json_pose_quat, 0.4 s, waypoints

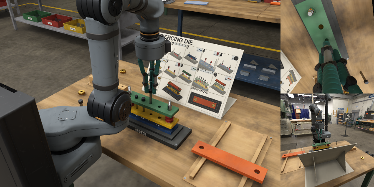R 401 -108 188, 1 0 -100, -94 -34 -1, 17. Base. Camera -294 -560 686, 69 50 -53, 57 -82 -3
{"arm": {"position": [0.401, -0.108, 0.188], "rotation": [0.005, -0.817, 0.576, -0.005], "gripper": 0.017}, "base": [0.000, 0.000, 0.000]}

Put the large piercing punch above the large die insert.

{"arm": {"position": [0.401, -0.108, 0.178], "rotation": [0.006, -0.817, 0.576, -0.005], "gripper": 0.009}}
